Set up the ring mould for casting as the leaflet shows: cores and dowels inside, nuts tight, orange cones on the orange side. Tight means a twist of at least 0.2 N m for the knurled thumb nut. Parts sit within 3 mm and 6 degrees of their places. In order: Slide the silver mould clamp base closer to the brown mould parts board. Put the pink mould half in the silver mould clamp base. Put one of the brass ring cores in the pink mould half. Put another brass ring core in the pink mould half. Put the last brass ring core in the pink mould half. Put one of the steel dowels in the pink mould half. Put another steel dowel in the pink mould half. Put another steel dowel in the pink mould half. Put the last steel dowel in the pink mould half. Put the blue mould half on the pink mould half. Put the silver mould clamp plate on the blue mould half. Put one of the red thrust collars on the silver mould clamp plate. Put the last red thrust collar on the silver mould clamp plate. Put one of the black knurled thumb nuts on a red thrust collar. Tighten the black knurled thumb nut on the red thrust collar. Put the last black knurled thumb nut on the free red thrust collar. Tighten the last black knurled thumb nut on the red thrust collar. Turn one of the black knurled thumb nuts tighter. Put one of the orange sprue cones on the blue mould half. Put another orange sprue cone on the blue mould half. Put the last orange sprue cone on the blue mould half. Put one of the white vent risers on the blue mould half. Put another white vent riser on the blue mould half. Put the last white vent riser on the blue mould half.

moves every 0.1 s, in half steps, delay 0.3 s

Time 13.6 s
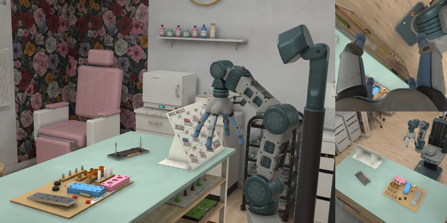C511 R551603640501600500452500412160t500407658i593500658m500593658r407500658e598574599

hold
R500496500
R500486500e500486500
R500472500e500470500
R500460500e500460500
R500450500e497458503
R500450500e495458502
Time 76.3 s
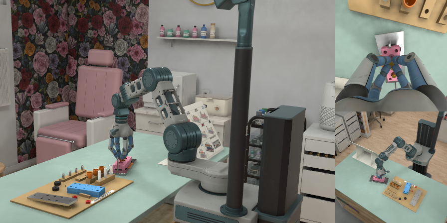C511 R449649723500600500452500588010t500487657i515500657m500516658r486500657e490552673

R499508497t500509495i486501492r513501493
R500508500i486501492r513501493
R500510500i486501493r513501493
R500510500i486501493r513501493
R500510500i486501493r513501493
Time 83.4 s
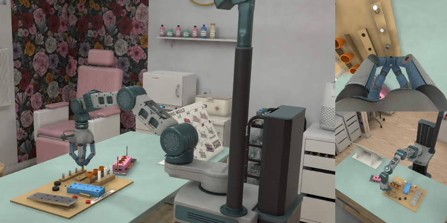C511 R407652706500600500496500600005t500489657i511500657m500513658r486500657e466570667

R582478564498504499500t500509495m499485492r514500492
R587484568498504499500m499485492
R589488568500504500500
R589496568i487500492m499485491
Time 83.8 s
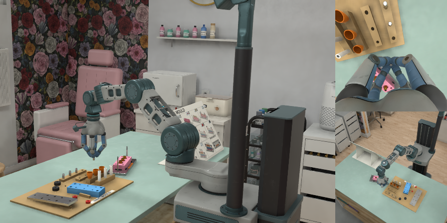C511 R418645715499600501498499600004t500489658i511500657m500513658r487500657e474563670

R583502566500502500500t500510495m499485491r515500492
R572508561499504497500i486500492m499484491
R564512554m499484491
R552518541
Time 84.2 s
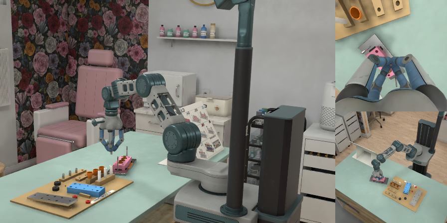C511 R439642731499600500500500600004t500489657i511500657m500512658r487500657e485559677

R540520531
R523520519
R511518510m499484491r515500491
R505512504502500501500m499484491
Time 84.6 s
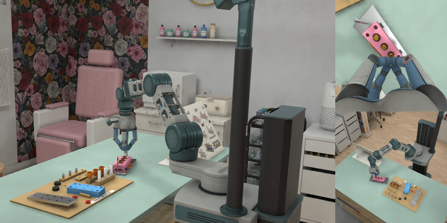C511 R453645742500600499502501600004t500489657i510500657m500512657r487500657e491559684

Rm499484491
Rm499484492
Rm499484492
Rm498484492
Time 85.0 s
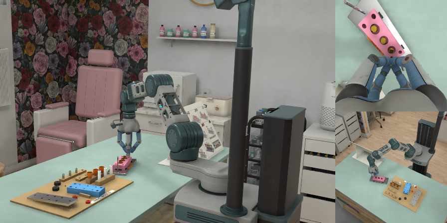C511 R456648745500600500502500600004t500489657i510500657m500512657r487500657e492560686

Rm498484491
R497504501m498484491
R497508501m498484491
R499510502m498484491
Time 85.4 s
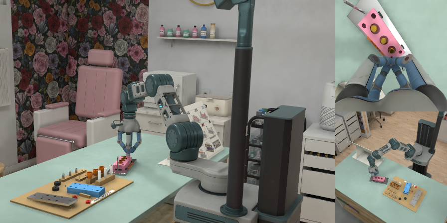C511 R456649745500600500502500600004t500489657i510500657m500512658r487500657e492560686

R500508500m498484491
R500510500m498484491
R500510500m498484491
R500510500m498484491
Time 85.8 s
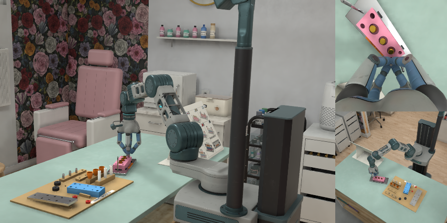C511 R456650745500600500502500600004t500489657i510500657m500512658r487500657e492561687

R501510498m498484491
R501510498m498484491
R502508501m498484491
R502504501m498484491
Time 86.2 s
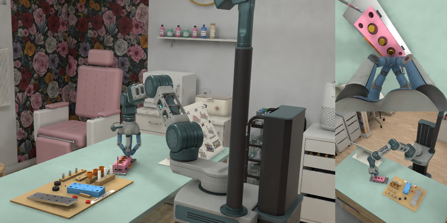C511 R456652745500600500502500600004t500489657i510500657m500512658r487500657e491561687

Rt499510495m498484491
Rt499510495m498484491
Rt499510495i487501493m498484491
Rt500507497i490501495m498488494r512501494
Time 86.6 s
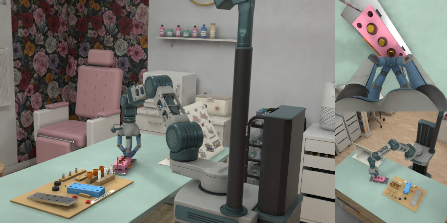C511 R456654745499600500502500600004t500489657i510500657m500512658r487500657e491562687

Rt500502499i497500498m499496498r504500498
Rt500499500i501500500m500501500r499500500
Rt500497500i503500500m500503500r497500500
Rt500495500i505500500m500505500r495500500
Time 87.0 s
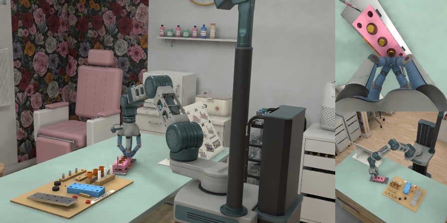C511 R456654745499600500502500600005t500489658i511500657m500513658r487500657e491562687

Rt500493499i506500499m500505499r494500499
Rt500495500i505500500r498500500
Rt500498500m500501500
R498496499
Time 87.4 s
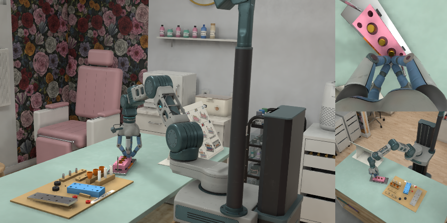C511 R456654745500600500502500600011t500486658i514500657m500516658r484500657e491562687

R500482500
R499464497
R496448494
R487436487
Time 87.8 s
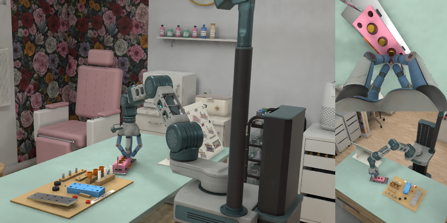C511 R456653745500600500502500600018t500481658i519500657m500519658r481500657e491562687

R474428476498502499500
R462424464498504499500
R445432450500506500500
R434444439500508500500
